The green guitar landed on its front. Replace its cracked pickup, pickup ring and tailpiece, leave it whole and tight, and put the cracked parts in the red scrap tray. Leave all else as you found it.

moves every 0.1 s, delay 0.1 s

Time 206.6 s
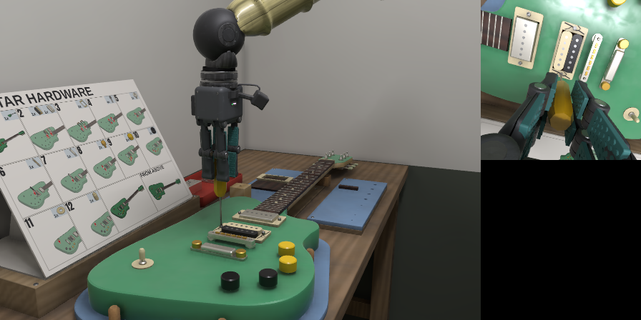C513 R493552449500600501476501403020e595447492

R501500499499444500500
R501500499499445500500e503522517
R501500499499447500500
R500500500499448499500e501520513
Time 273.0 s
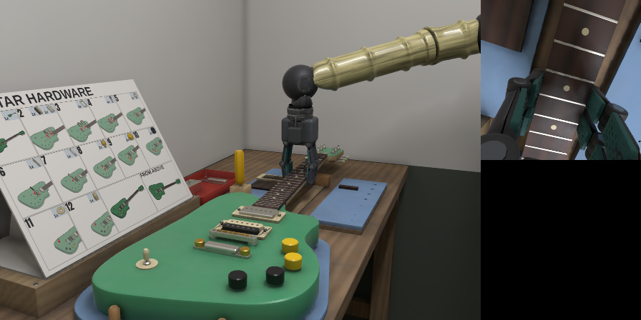C513 R538579531502600501592499461048e652489532

R505493494
R505493493
R505494493500501501500
R504496493500501501500
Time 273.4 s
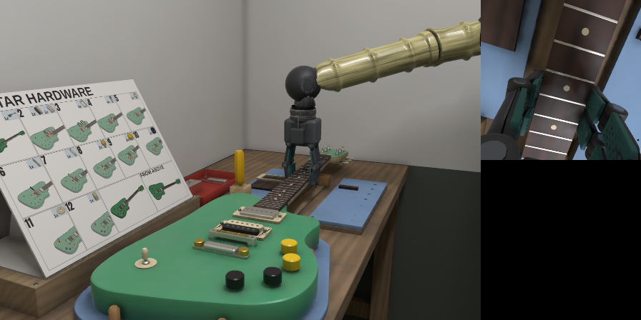C513 R540579530502600501591499459048e654490532

R502497495
R502499496499500502500
R501499497
R500499497
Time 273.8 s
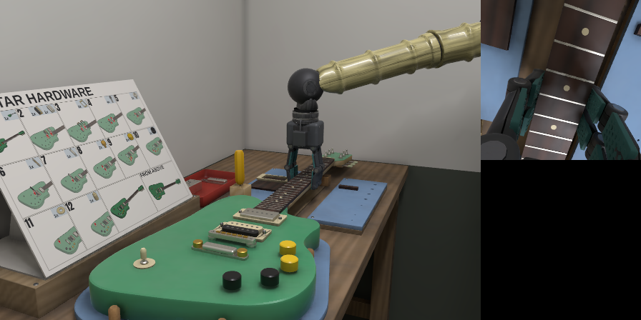C513 R541581529501600500591499458048e655491532

R500498497
R500497497
R500498497
hold
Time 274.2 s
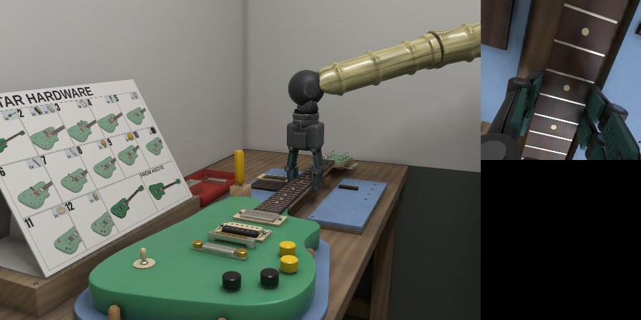C513 R541582529501600500591499458048e655491532

hold
R500499498
R500500498500499501517
hold
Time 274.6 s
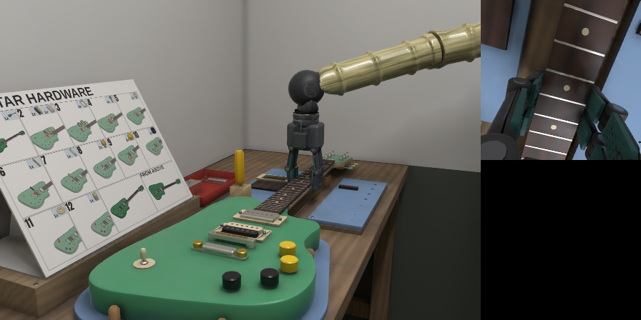C513 R541582529501600500591499458053e655491532

hold
hold
hold
R501503504
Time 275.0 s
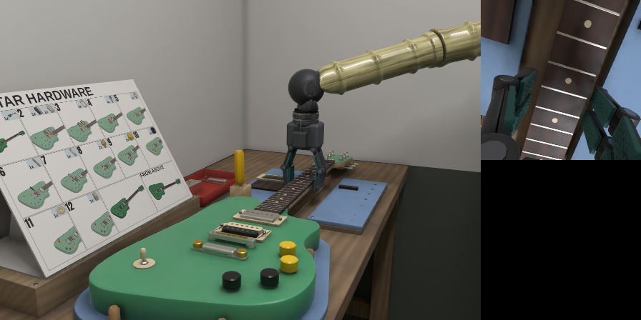C513 R541581527500600501591500459066e656492533

hold
hold
hold
hold
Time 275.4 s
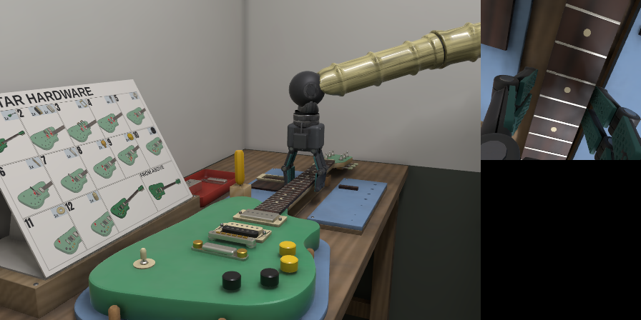C513 R541582530500600500591500459066e657492533

hold
R499497495
R499497495
R499498496
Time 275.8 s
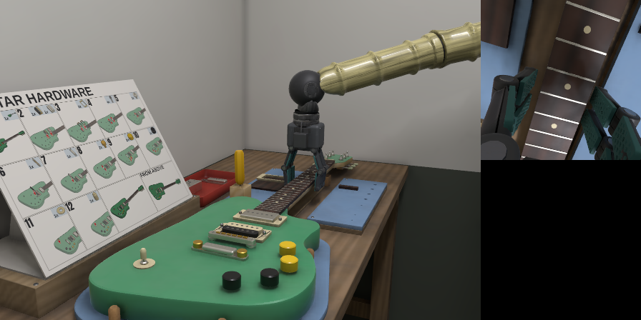C513 R541581528500600500591500459066e656492533

Re502506501
hold
hold
hold
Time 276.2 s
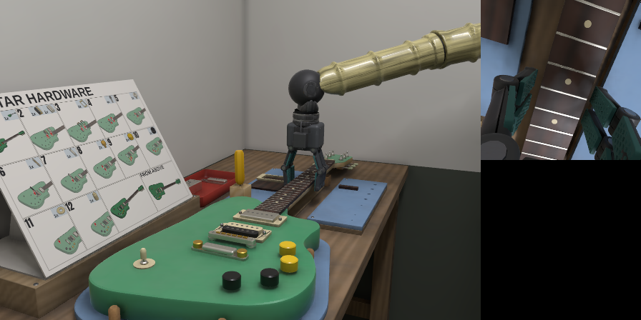C513 R541582528500600500591500459066e657493533

R499487498
R498475496
R497470493500498500500
R496473487500496500494
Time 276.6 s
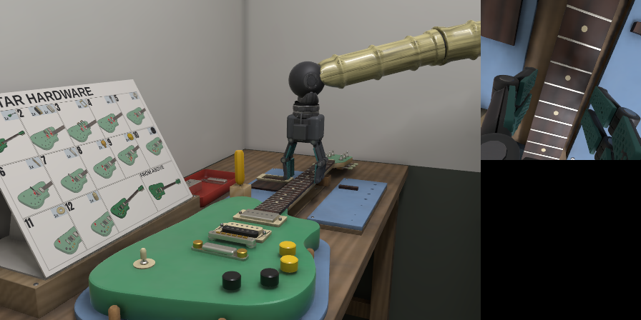C513 R540573527500600500592500460066e658491532

R491480469500490500500
R487487452500483500486
R483494443500478500500e476487496
R481499441500474500478e469488495
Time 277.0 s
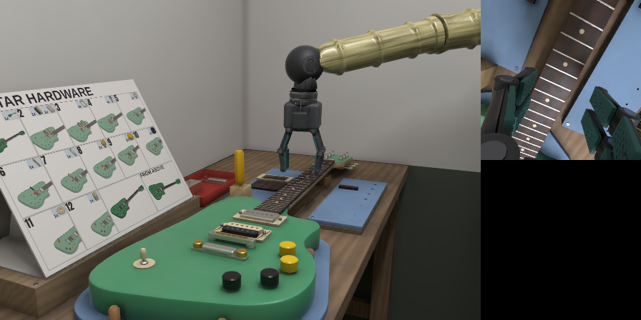C513 R535567509499600501598501482052e651485531

R482500439499470500500e467489494
R483498437499468500491e467488493
R483498435499467500500e463488491
R482499435499467500492e458487488
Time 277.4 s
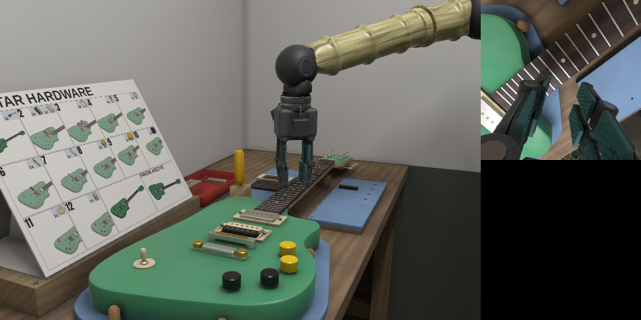C513 R528567482500600500596500529034e636480527

R482502438499468500500e457488486
R481501441499469501494e457491485
R483501442499473501500e458493484
R484500444499477500497e458493482
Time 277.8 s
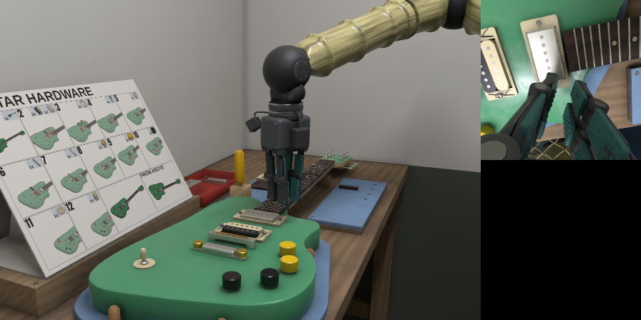C513 R521567455500600500573500568019e617475520

R486504452499482500500e463496483
R488509463499487501500e470499486
R493512477499493501500e480503491
R497512489e489505496
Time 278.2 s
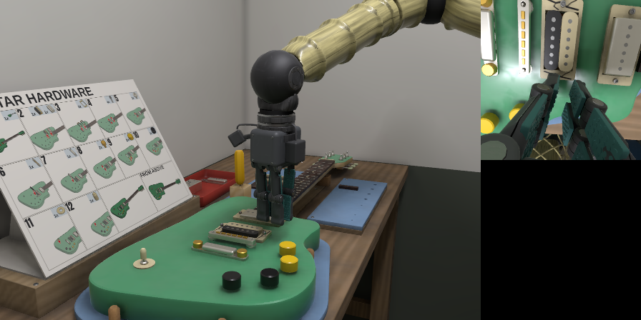C513 R517570439500600500557500582016e603474513

R499507496500500500500
R500502499500500500500
R500500499
hold
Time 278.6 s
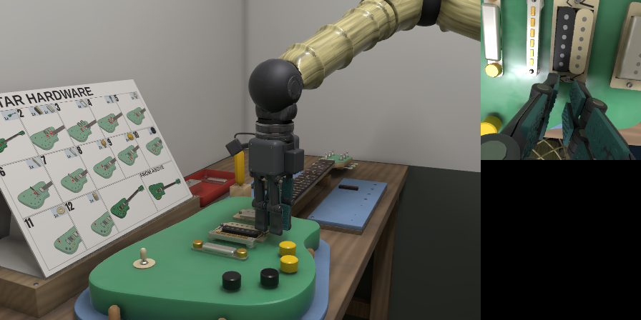C513 R516572438500600500557501582016e602474513

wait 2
R500500500
R501501502
R501502503
hold
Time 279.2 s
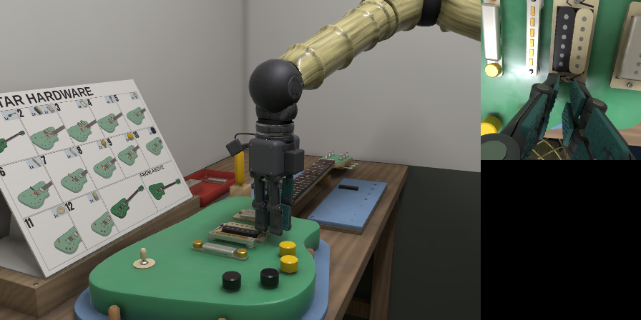C513 R517573438500600499557501582016e602475513

hold
R500500500
R501504500
R502507499
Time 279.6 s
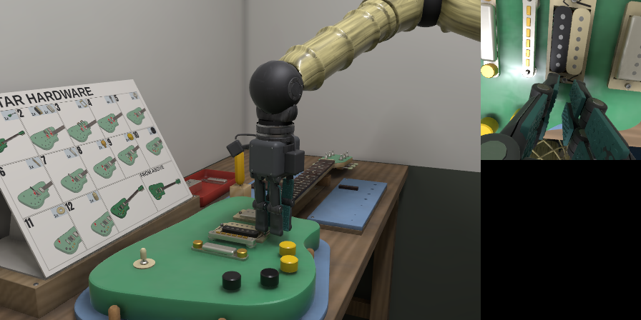C513 R517574439500600499557501582016e602475513

R502507499
R501505499
R500504499
R500502499500500500484
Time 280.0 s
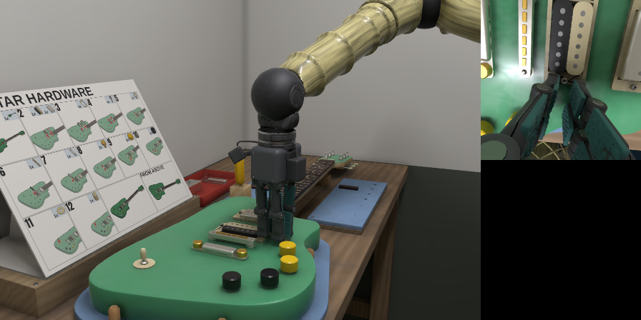C513 R517576439500600499557501582016e602476513

R500501500
hold
hold
R500501501500498499500
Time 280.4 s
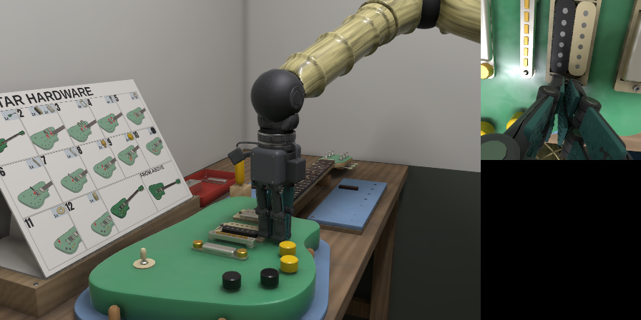C513 R517576438499600499557501582005e602476513

R501501502501490499500e501504502
R502501503501482500500
R502501504500478500500
R501500505500478500500
